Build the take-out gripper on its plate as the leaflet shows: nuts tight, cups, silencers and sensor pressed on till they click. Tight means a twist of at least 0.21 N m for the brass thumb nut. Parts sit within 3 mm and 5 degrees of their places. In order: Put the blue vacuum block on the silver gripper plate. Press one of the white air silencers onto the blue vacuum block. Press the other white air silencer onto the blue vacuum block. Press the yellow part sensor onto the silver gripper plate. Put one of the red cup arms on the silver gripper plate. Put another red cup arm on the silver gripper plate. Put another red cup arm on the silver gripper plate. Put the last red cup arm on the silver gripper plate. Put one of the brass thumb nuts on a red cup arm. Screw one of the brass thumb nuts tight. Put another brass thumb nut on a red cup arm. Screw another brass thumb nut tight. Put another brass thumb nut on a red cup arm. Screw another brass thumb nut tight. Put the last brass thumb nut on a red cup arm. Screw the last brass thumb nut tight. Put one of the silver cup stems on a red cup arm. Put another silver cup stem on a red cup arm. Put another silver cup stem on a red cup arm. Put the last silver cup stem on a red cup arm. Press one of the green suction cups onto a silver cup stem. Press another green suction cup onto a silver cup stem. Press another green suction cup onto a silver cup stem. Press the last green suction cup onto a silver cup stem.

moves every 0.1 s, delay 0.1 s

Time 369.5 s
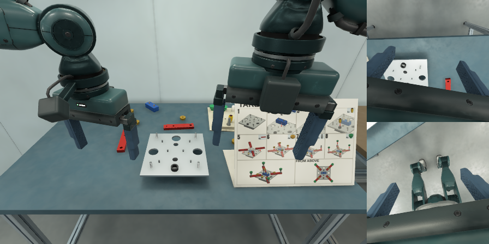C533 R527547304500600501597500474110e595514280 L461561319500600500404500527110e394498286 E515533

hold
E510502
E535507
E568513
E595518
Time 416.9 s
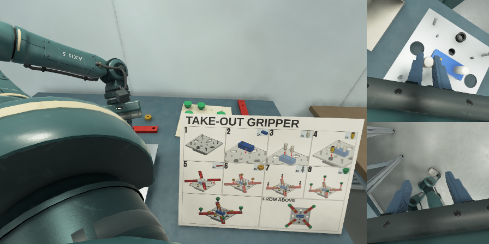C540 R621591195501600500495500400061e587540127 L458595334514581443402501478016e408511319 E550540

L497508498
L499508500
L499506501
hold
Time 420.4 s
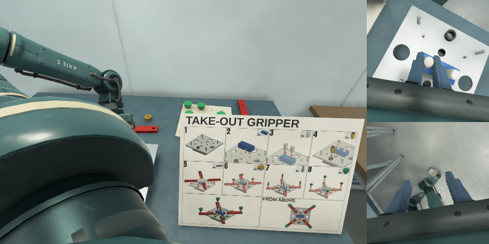C540 R621591195501600500495500400061e587540127 L454602330512581442402501482016e408511319 E550540

L500505500
L500507500
L500500501
L500500500
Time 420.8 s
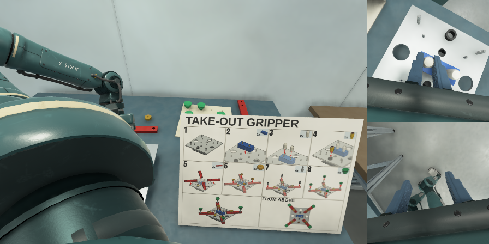C540 R621592195501600500495500400061e587540127 L454602330512581442402501482016e408511319 E550540

L500501499
hold
hold
hold
L499494501
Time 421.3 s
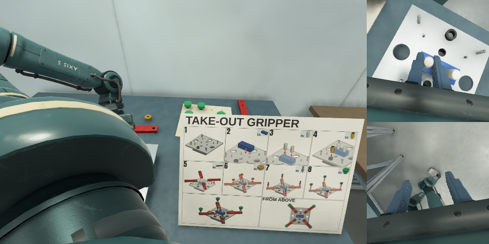C540 R621591195501600500495500400061e587540127 L454602330512581442402501482016e408511319 E550540

L499488503
L499489507
L498493509
L499498507
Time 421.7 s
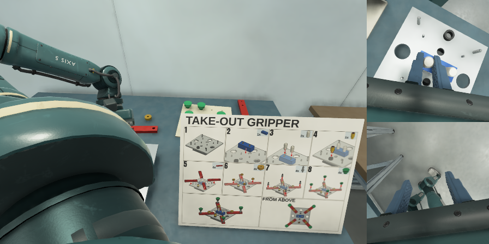C540 R621591195501600500495500400061e587540127 L453598332512581442402501482016e407510318 E550540

L499502502
L500503500
hold
hold
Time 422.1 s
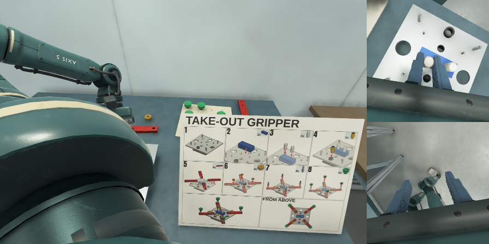C540 R621591195501600500495500400061e587540127 L453598333512581442402501482016e408510318 E550540

hold
L500500499
L501500497
L501500495
L501501495
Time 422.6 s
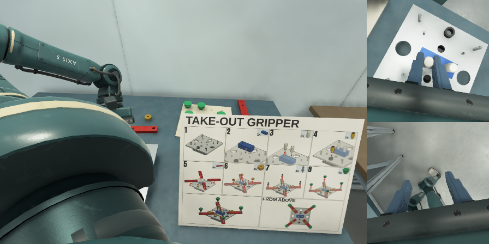C540 R621591195501600500495500400061e587540127 L453598332512581442402501482016e408510318 E550540

L501501496
L501502496
L500504497
L500505499
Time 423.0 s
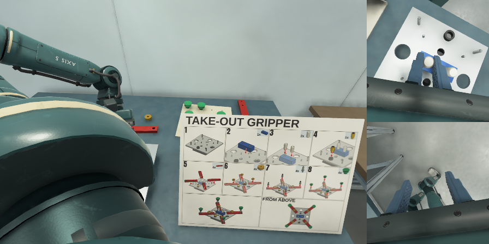C540 R621591195501600500495500400061e587540127 L454599330512581442402501482016e408510318 E550540

L500505499
L500505499
L500506500
L500506500
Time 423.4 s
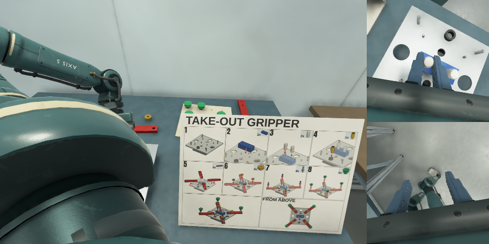C540 R621591195501600500495500400061e587540127 L454602330512581442402501482016e408511319 E550540

L500505500
L500508500
L500500500
hold
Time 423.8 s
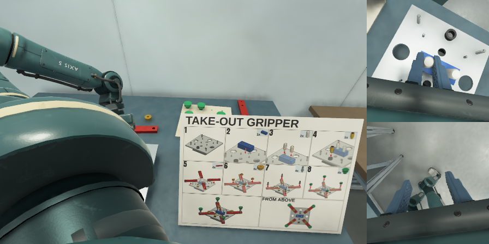C540 R621592195501600500495500400061e587540127 L454602330511581442402501482016e408511319 E550540

hold
hold
hold
hold
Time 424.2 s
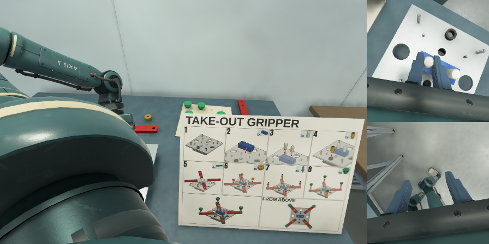C540 R621591195501600500495500400061e587540127 L454602330512581442402501482016e408511319 E550540

hold
L500499499
L499497499
L498497499
hold
L499502500
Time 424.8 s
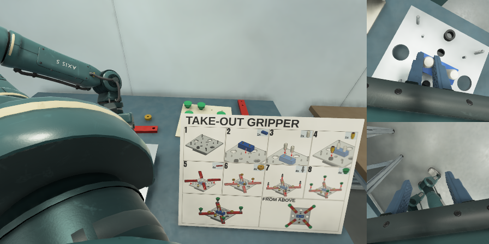C540 R621591195501600500495500400061e587540127 L453601330512581442402501482016e408510318 E550540

L499504500
L500505500
L500504500
L500505500
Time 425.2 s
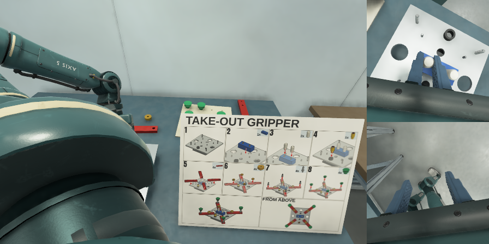C540 R621591195501600500495500400061e587540127 L453603330512581442402501482016e408511319 E550540

L500505500
L500505500
L500505500
L500505500
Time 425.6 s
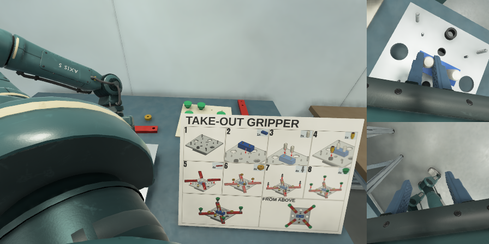C540 R621591195501600500495500400061e587540127 L453604330512581442402501482016e408511320 E550540

L500501501
L500501500
hold
hold
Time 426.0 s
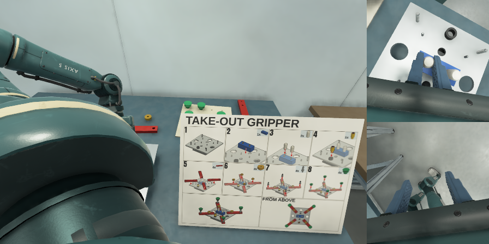C540 R621591195501600500495500400061e587540127 L453604330512581442402501482016e408511319 E550540

hold
hold
L500501500500500500516
L500500500
L500494500
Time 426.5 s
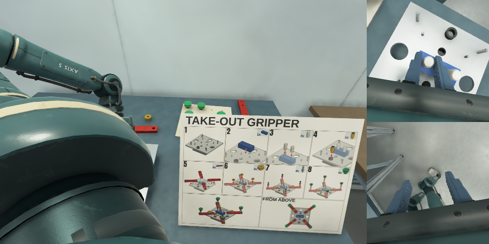C540 R621591195501600500495500400061e587540127 L453604330511581442402501482031e408511319 E550540

L500488500
L500483500
L501480501500500500508
L506483508500498500500
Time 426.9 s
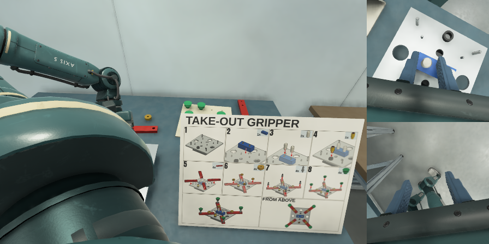C540 R621591195501600500495500400061e587540127 L453597330511581443402501482040e407508316 E550540

L511490517500495500500
L519496529500491500500
L526501540501487501500
L532505547502485501500
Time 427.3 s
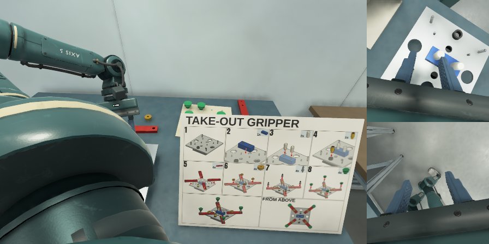C540 R621591195501600500495500400061e587540127 L461594342518582445405500469040e409514322 E550540

L536508550502484501500
L539509551502483501500
L541509550502483501500
L543509547502483501500
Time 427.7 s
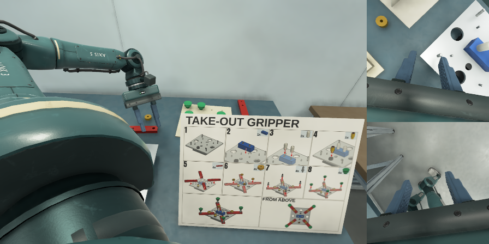C540 R621591195501600500496500400061e587540127 L478598364530583453416500446040e416531335 E550540

L545509545503482501500
L550509543503482501500
L553509541502482501500
L553510537502483502500
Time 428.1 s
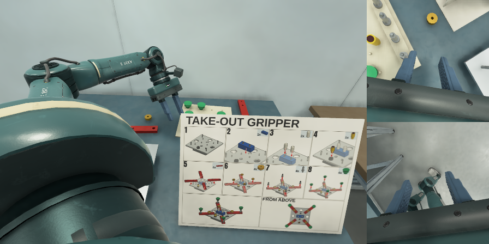C540 R621591195501600500495500400061e587540127 L500602383539584464433500426040e431552345 E550540

L553510533503483502500e546521515
L547512527503485501500
L539515522502488501500
L526518515501492501500
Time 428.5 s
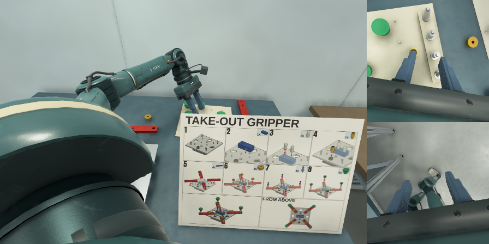C540 R621591195501600500495500400061e587540127 L520607395544586475451500413040e450560350 E550540

L515517509502495501500
L506510505
hold
hold
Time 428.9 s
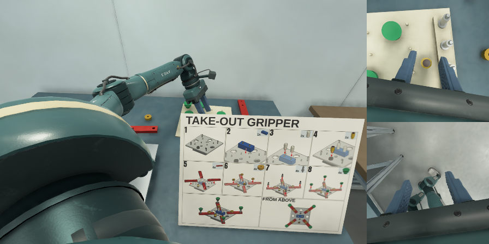C540 R621591195501600500495500400061e587540127 L524611398545587478455500411040e455562350 E550540

L500501500
hold
L500500500
L500503500500500500492
L498508500
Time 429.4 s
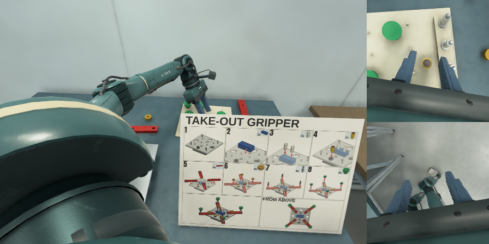C540 R621591195501600500495500400061e587540127 L524612398545587478455501411040e455562350 E550540

L498515499
L499521499
L500521499
L500516500
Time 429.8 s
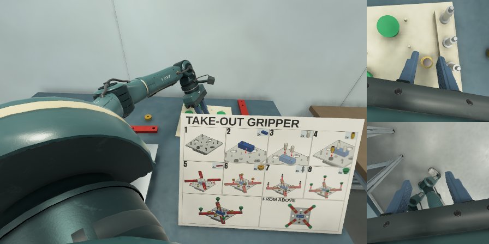C540 R621591195501600500495500400061e587540127 L523619397544587478455500411032e455565349 E550540

L500510500
hold
hold
L500500500500500500468
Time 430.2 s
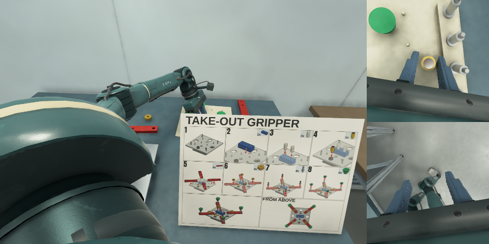C540 R621591195501600500495500400061e587540127 L523623397545587478455501411032e456566349 E550540

hold
hold
hold
hold
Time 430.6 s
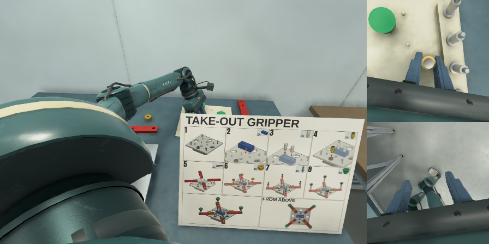C540 R621591195501600500495500400061e587540127 L523623397545587478455501411021e456566349 E550540

hold
L500496500
L500491500
L499484500
L498478498500501500500
